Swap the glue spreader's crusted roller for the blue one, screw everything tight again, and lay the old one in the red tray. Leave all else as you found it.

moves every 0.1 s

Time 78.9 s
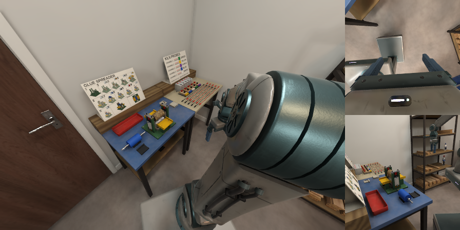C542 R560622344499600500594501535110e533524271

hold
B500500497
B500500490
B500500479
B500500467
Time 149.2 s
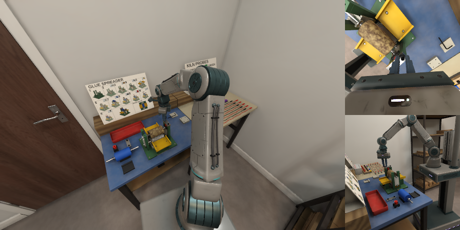C542 R487643397500600500524500597015e528542331

R500500499500560500500
R500500500500561500500
R500500500500561501500e488498496
R500500500500560501500
R500500500500560500500
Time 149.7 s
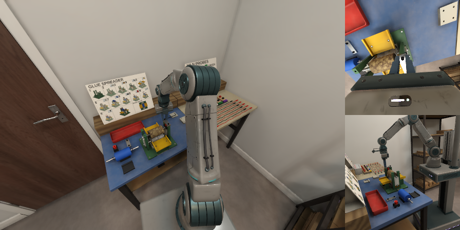C542 R487643397500600500598500521015e520540328

R499499500500561500500
R500500500500561501500
R501500500500561501500
R500500500500561500500
R499500500500560500500
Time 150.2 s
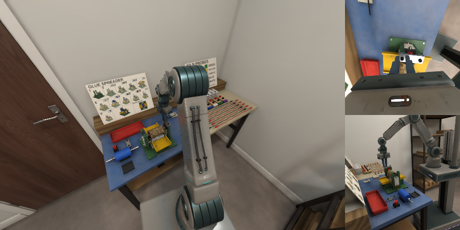C542 R487643397500600500561500421015e512539325

R500500500500560501500
R501500500500561501500e490500497
R501500500500561500500
R500501500500561500500
R499500500500552500485
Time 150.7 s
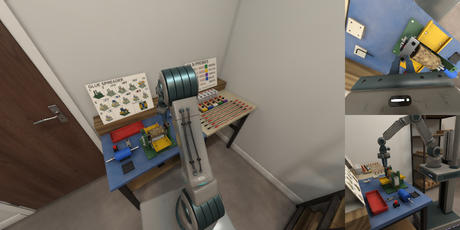C542 R487643397500600500455500411015e506539323

R500500499500511500500
R501500500500466500500
R500500499500443500500
R500500499500438499500
R500499499500438499500
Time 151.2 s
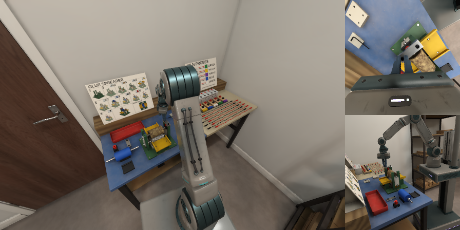C542 R487643397500600500501500400008e508539324

R500499499500438500500e517500505
R500499499499439500500
R500499499499439499500
R500499499500439499500
R500499499500439500500
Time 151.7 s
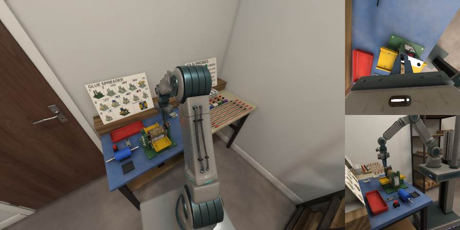C542 R487643397500600500591500458008e516539326

R500499499499439500500
R500499499499439499500
R500499499500439499500e517502506
R500499499500439500500
R500499499500440500500
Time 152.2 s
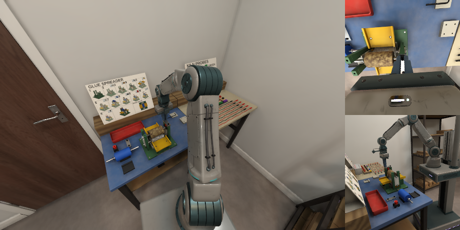C542 R487643397500600500577500564008e524540329

R500499499500440499500
R500499499500439499500
R500499499500439499500
R500499499500439499500
R500500499500440499500e520509509
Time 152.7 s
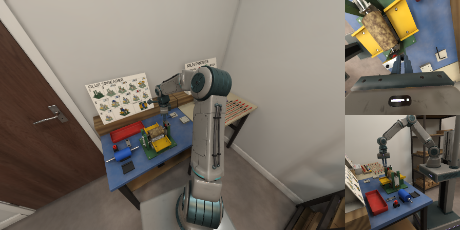C542 R487643397500600500475500597008e532543332

R500500499499440500500
R500500499499439500500
R500500499500439500500
R500500499500443500500
R500499499500464500500
